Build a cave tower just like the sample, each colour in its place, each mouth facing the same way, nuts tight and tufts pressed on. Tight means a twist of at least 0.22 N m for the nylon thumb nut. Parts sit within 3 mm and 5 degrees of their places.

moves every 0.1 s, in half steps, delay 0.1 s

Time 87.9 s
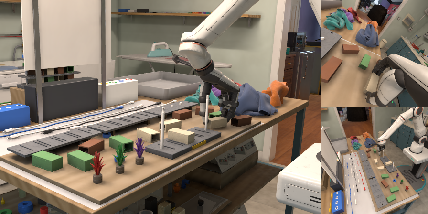C514 R552584568500600500584500555069t522523676i533614678m509613678r486557587l470557578e590460490

R501474498t501520497r499501496l500501497
R503490500
Rr500501497l500501497
hold
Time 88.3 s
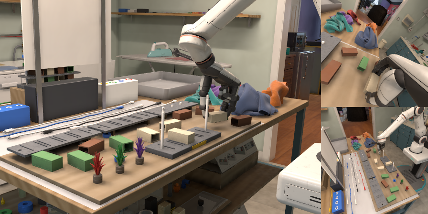C514 R552580568500600500584500555069t522523676i533613678m509613678r486558582l470558574e592459489

R500496497r500502498l500501498
R497480490500508500500
R493462482500518500500
R488448476500526500500r499502499
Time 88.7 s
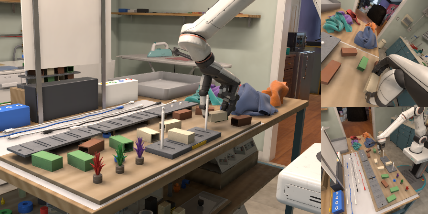C514 R551578566500600500586500551069t522523676i533613678m509613678r486560580l469559572e592459488

R484438471500534500500
R483436470499536502500
R481436469499536502500
R482436467497536500500
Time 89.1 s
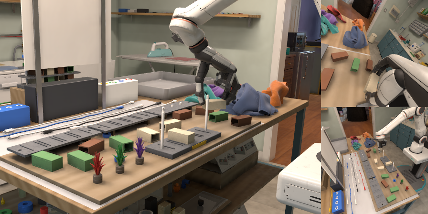C514 R547564560499600501596500528069t522523676i533613678m509613678r485561579l469559572e591459486

R484438468497536500500
R484442468498536499500
R484450468498536499500
R481468469497536500500
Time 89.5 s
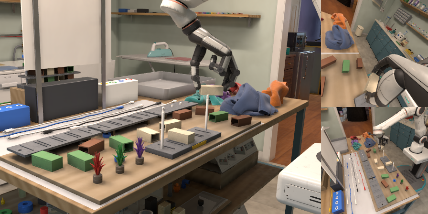C514 R543551553500600501600500501069t522523676i533613678m509613678r485561579l469559572e589460487

R481486469497536500500
R484498468497536500500
R484500468497536500500
R485500469499536502500
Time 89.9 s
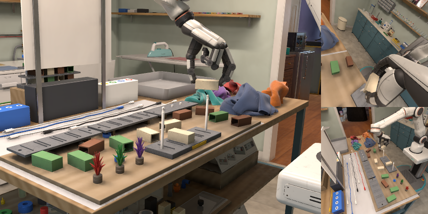C514 R539548546500600501596500473069t522523676i533613678m509613678r485561579l469559572e585462490

R484500471499536502500
R487508473499530502500
R490522480499524502500
R495546484497518500500
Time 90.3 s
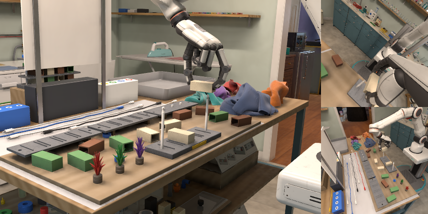C514 R535550540500600501587500450069t522523676i533613678m509613678r485561579l469559572e584464491

R497570490499512502500
R498588493499508502500
R498594493499508502500
R498586493500508503500
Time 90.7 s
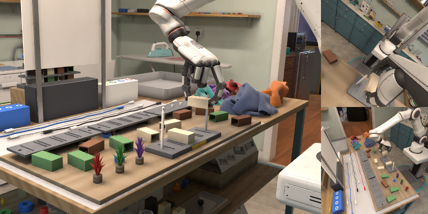C514 R534566538501600500582499442069t522523676i533613678m509613678r485561579l469559572e579468495

R499566494500506503500
R501532496
R501508498
hold
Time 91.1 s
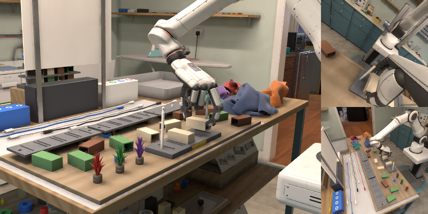C514 R533579537501600500579500439069t522523676i533613678m509613678r485561579l469559572e577470497

hold
R508502503499498502500
R512508504
R510510503500498500500t500520497m500490498
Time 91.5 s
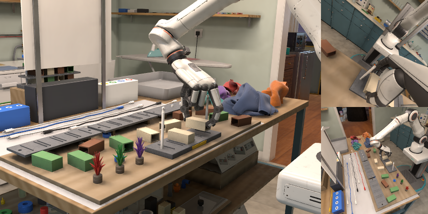C514 R534579537500600500580500440069t522523676i533613678m509613678r485561579l469559572e578470497

R504512501
R503512500
R501510498t500515498i500492499m500493499
R501506498t500505500i500497500m500497500
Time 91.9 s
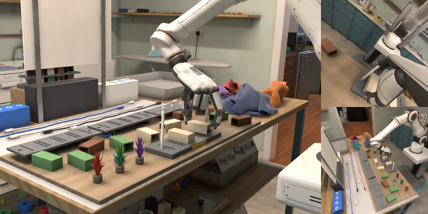C514 R535582538500600500580500440069t521523676i533613678m509613678r485561579l469559572e577470497

Rt500499500i500501500m500501500
Ri500502500m500501500
Rt501499500i500502500m500502500
R502498501t501498500i500502500m500502500
Rt501493500i500505500m500505500r500499502l500499502
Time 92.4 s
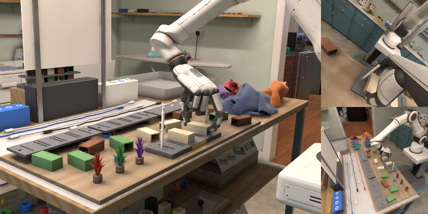C514 R534583538500600500580500440074t521520677i534616678m509616678r485561579l469559572e577471497

R503498500t500491500i500507500m500508500r500500505
Ri500505500m500505500r500499506l500499506
Rr501495506l502496506
Rr500496506l501498507
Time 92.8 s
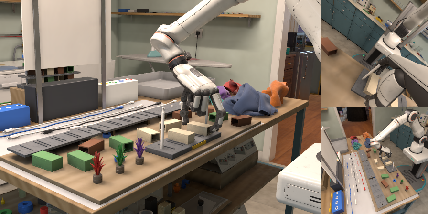C514 R535583538500600500580500440090t521511677i534622678m509623678r486560585l468558577e577470497

Rr500501505l501499505
Rr500501505l500501504
hold
Rl501500502
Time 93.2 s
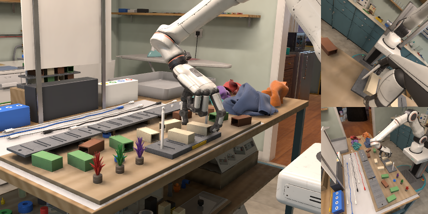C514 R535583538500600500580500440090t521511677i534622678m509623678r486558592l469556583e577470497

R500496500l501499501
R496478499r500500501
R487462498
R465466494502504501500
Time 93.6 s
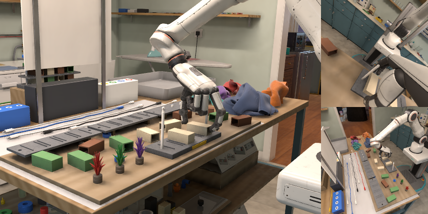C514 R534580538500600500580500440090t521511677i534622678m509623678r486557594l470555585e577470497

R441478489500506500500
R420490483500508500500
R408496477500508500500
R407500468500508500500
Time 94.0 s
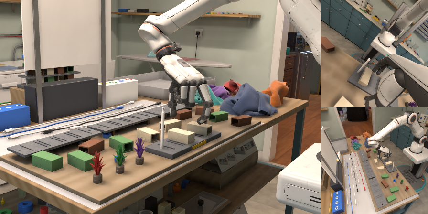C514 R519575535500600500577500436090t521511677i534622678m509623678r486557594l470555585e568477498

R407500464500510503500
R411500459500510503500
R413502453500508503500
R414506444499508504500
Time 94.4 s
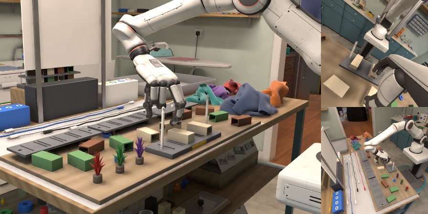C514 R499575527502600500572499431090t521511677i534622678m509623678r486557594l470555585e557489497

R420510441499508504500
R423512436500508503500
R427512434500508503500
R441512439499508504500
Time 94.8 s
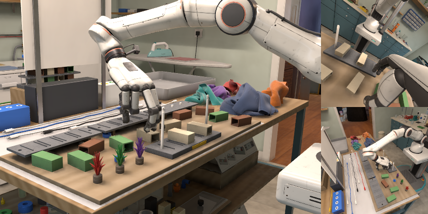C514 R481578514502600500568499427090t521511677i534622678m509623678r486557594l470555585e547502494

R455512450499506504500
R476506472499504504500
R493500492
hold
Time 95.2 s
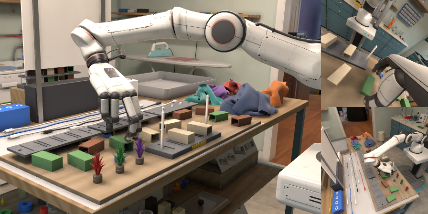C514 R473580505501600501565500424090t521511677i534622678m509623678r486557594l470555585e543507491

R502498501
hold
R506504505
R510508507
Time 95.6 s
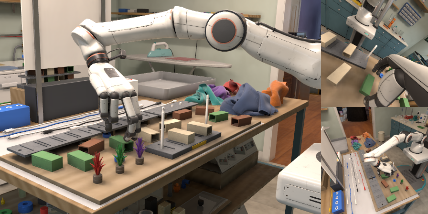C514 R473580505500600500565500424090t521511677i534622678m509623678r486557594l470555585e544507491

R509512504
R506516502
R503518500
R503518500
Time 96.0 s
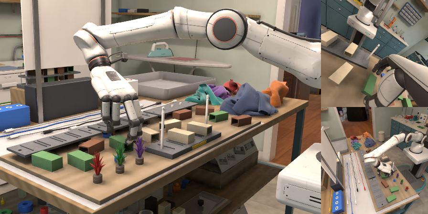C514 R474584506500600500565500424090t521511677i534622678m509623678r486557594l470555585e544507492

R503512500
hold
hold
Rt500503500i500498500m500497500
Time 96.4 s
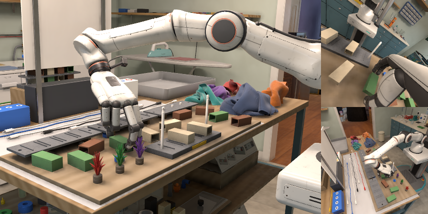C514 R474586506500600500565500424090t521511677i534622678m509623678r486557594l470555585e544507492

Rt500509500i500493500m500492500
Rt500512500i500489500m500488500
Rt501500500i500501500m500499500
Rt500505500i500498500m500498500r500500499l500500499
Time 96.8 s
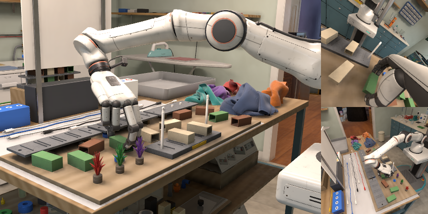C514 R474586506500600500565500424073t521520677i534614678m509614678r486557594l470555585e544507492

Rt501512499i500495499m500495499r500500496l500500497
Rt501521498i499489499m500490498r500500496l501501496
Rm500490498r500500496l501501496
R504496501t501520497i499489499m499488498r500500496l501501496
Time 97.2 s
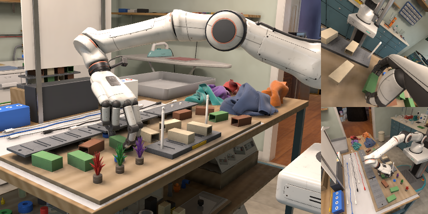C514 R474586506500600500565500424070t522522677i533614678m509613678r486557590l470556581e544507492

R504490501r500500496l501501497
R503480500r500501496l501501497
R503468500m500489498r499501496l500501497
R503464500500502500500
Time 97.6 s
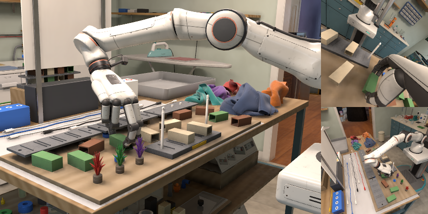C514 R474583506500600500565500424070t522522677i533613678m509613678r486558585l470557577e544506492

R503476500r499501496l500501497
R504492501500500500500
Rr500502498l500501498
hold
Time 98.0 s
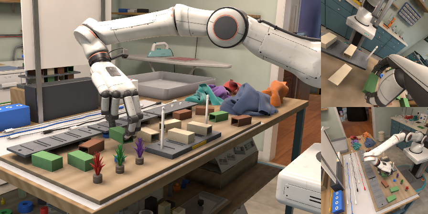C514 R474580506500600500564500423070t522522677i533613678m509613678r486559581l469559573e545505492

Rt500520497r500502499
hold
R503496500
hold
hold
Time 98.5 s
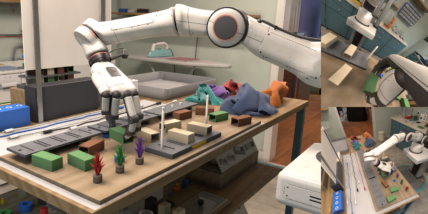C514 R474579506500600500564500423070t521522677i533613678m509613678r486561580l469559573e545505492

R504498501
hold
hold
R521488518500498500500
R543478539500494500500
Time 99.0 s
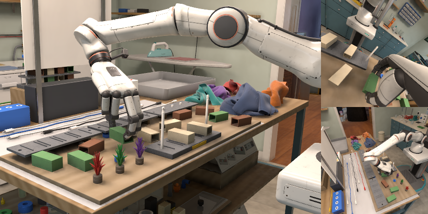C514 R474579506500600500565500424070t521522677i533613678m509613678r486561580l469559573e546503492

R564472555500490500500
R580472559500488500500
R591470555500488500500
R599472551500488497500
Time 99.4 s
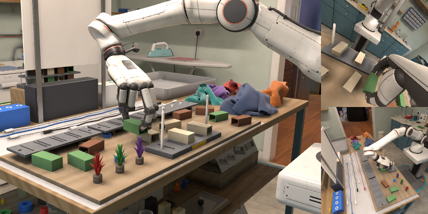C514 R489574518498600500570501429070t521522677i533613678m509613678r486561580l469559573e556488495

R603482539501488496500
R609492531501486496500
R607502517500488497500
R600512506501490496500
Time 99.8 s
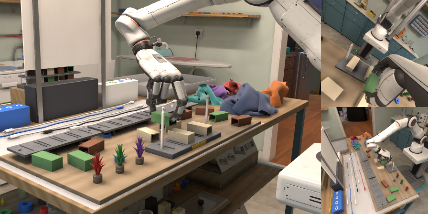C514 R511571526498600500577502436070t521522677i533613678m509613678r486561580l469559573e570473493

R580528499501492496500
R557538497501494496500
R532526497
hold
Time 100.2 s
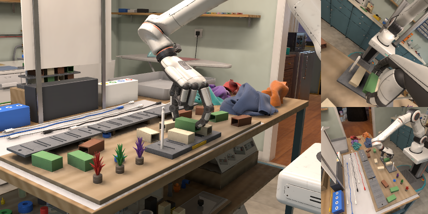C514 R526578526499600501580501441070t521522677i533613678m509613678r486561580l469559573e576469492

hold
hold
R503510500
R504518501
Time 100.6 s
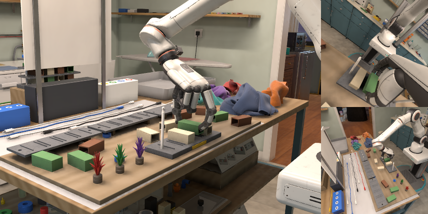C514 R526578526500600501580501440070t521522677i533613678m509613678r486561580l469559573e575469492

R504518501
R503510500t501515498i500493499m500492498
Rt500505500i500498500m500497500
R503500500t500499500i500501500m500501500
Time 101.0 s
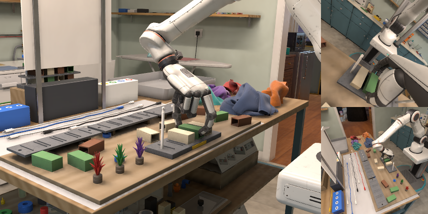C514 R527582526500600500580500440070t521522677i533613678m509613678r486561580l469559573e574470493

R503500500t500499500i500502500m500501500
Rt500499500i500502500m500502500
Rt500498500i500502500m500502500
Rt500494500i500505500m500505500r500499502l500499502
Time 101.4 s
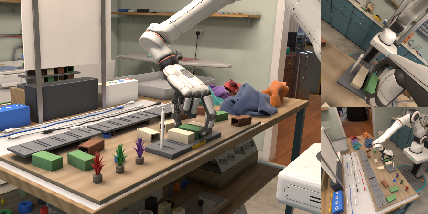C514 R527582526500600501580500441075t521519677i534615678m509615678r486561580l469559573e574470493

Rt501491500i500507500m500507500r500498506l500500504
Rt501493500i500505500r500499505l500499505
Rr500498509l500499505
Rl502496505
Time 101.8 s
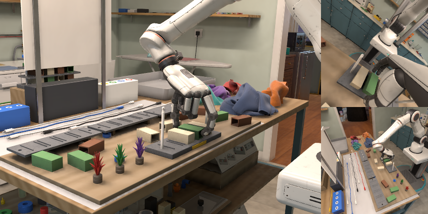C514 R527582526500600501580500440090t521511677i534622678m509622678r486558587l468558578e574470493

Rr500499506l502498504
Rl501499504
Rr500500502
Rl500500502
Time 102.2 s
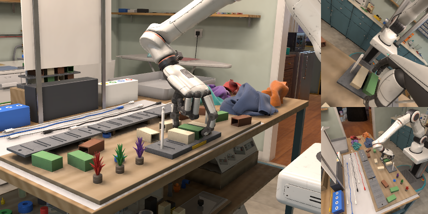C514 R527582526500600501580500440090t521510677i534622678m509622678r486557594l470555584e574470493

Rt500503500i500497500m500497500
Rt500508500i500491500m500491500
Rt500512500i500488500m500488500
Rt500501500i500499500m500499500
Rt500505500i500498500m500498499r500500498l500500499
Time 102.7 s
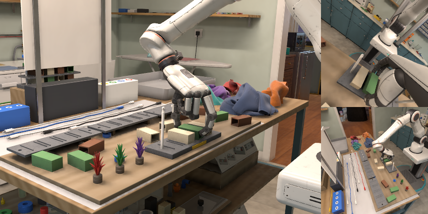C514 R527582526500600501580500440073t521518677i534612678m509613678r486557594l470555584e574470493

Rt501513499i500495500m500495499r500500496l501500496
Rt501521497i499489499m499490498r500500496l501501496
Rr500500496l501501496
Rt501520498i499488499m500488498r500500496l501501496
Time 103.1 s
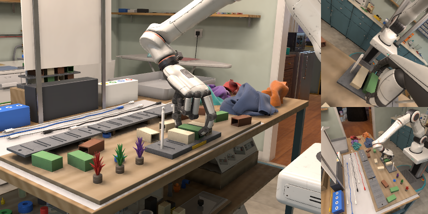C514 R527582526500600500580500440070t522521676i533612678m509613678r486557590l470556581e574470493

R503492500t501519498r500500496
R503486500m500489498r500501496l500501497
R503486500i499490499m499491498r500501496l500501497
R502492501
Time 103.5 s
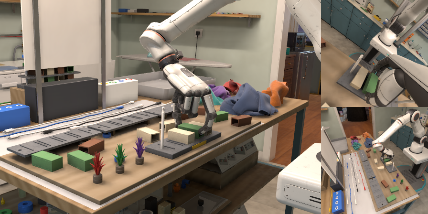C514 R527580526500600500580501440070t521520677i533611678m509611678r486557585l470557576e575469492

R500496500t501518498i500492499r499501497l500501497
Rm500492499r499501497
R503498500t501517498r499502498l500501498
Ri499492499l500501499
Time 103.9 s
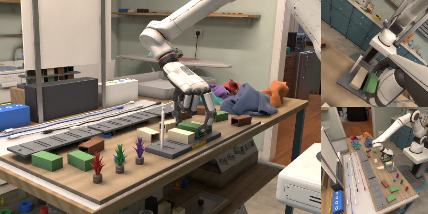C514 R527580526500600500580500440070t521520677i534611678m509612678r486558581l469559573e575469492

R503496500499500502500r500502499
R504494501491500506500r500502499
R505494504486502509500t501516498
R505502504490502507500m500492498
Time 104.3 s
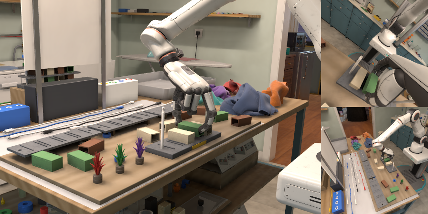C514 R527579526497600496580500440070t521520677i533611678m509612678r486561580l469560572e576469493

R503510500
R501512498
R503510500t500513499i500494500m500494499
R503506500t500504500i500498500m500498500
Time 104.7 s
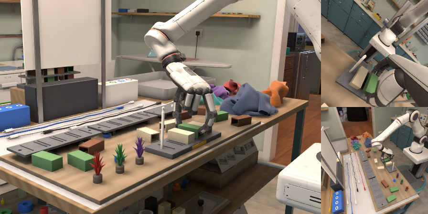C514 R527582526495600493580500440070t521520677i533611678m509611678r486561580l469560572e576470494

Rt500499500i500501500m500501500
Rt500499500i500501500m500501500
Rt500499500i500502500m500502500
Rt500498500i500502500m500502500
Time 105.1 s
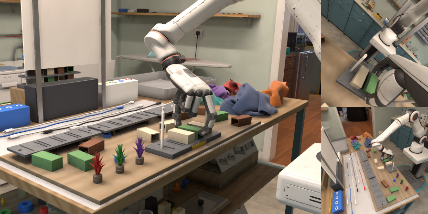C514 R527582526495600493580500440074t521518677i534613678m509613678r486561580l469560572e576470494

Rt500495500i500506500m500505500r500499502l500499502
Rt500492500i500509500m500508500
Rt500495500i500507500r500497508l501497507
Rr500498506l501498504
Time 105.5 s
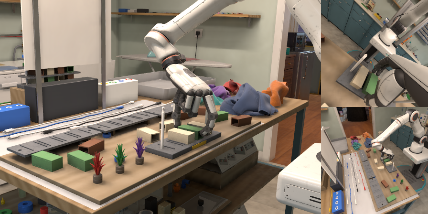C514 R527582526495600493580500440088t521512677i534621678m509620678r486560582l469559574e576470494

Rl501498507
Rr500500503l501499506
hold
Rr500500503
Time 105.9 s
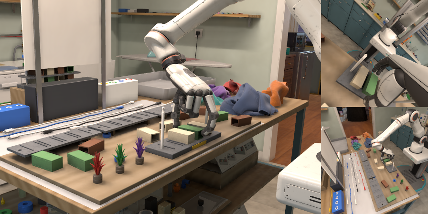C514 R527582526495600493580500440090t521511677i534622678m510622678r486558589l470556583e576470494

Rr500500503l500500501
R502496501r500500503
R506478505501498498500
R511464508501494498500r500499502
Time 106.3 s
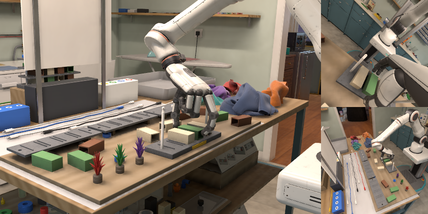C514 R527581527496600493580500440090t521511677i534622678m509622678r486558593l469555584e576469494

R520468520501486498500
R531484533501478498500
R541492542503470500500
R549494548503466500500
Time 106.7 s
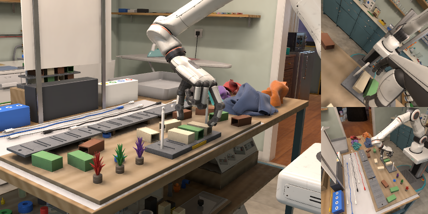C514 R533576533496600494589500454090t521511677i534622678m509622678r486557594l469556584e579467493

R550496550502464497500
R551498552504464498500
R551500552504464498500
R551500552504464498500
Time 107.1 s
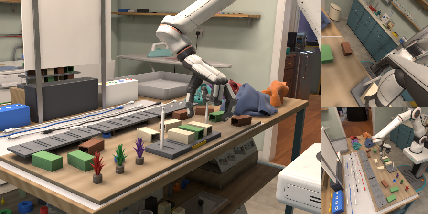C514 R544576545498600494598501480090t521511677i534622678m509622678r486557594l469556584e584464493

R549502551504464498500
R550504550504464498500
R552506551506464499500
R552506551506464499500
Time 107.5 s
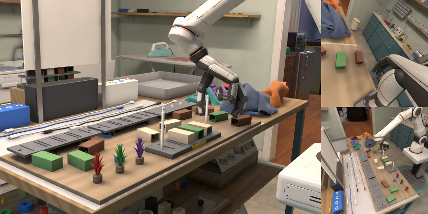C514 R555577556499600495600501507090t521511677i534622678m509622678r486557594l469556584e589461492

R550504550504464498500
R551504552504464498500
R551504552506464499500
R552506551506464499500
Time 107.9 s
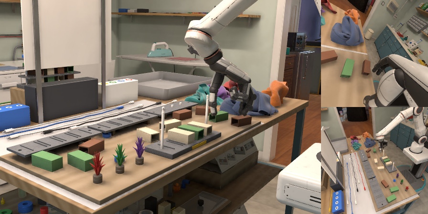C514 R566578568500600497594501535090t521511677i534622678m509622678r486557594l469556584e596458490

R550506550504466501500
R550506550504466501500
R545506543504468501500
R537506534506474499500
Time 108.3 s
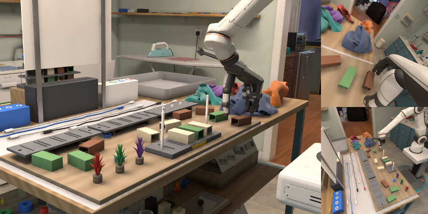C514 R576580578500600498582502557090t521511677i534622678m509622678r486557594l469556584e602456489

R522504521506484499500
hold
hold
hold
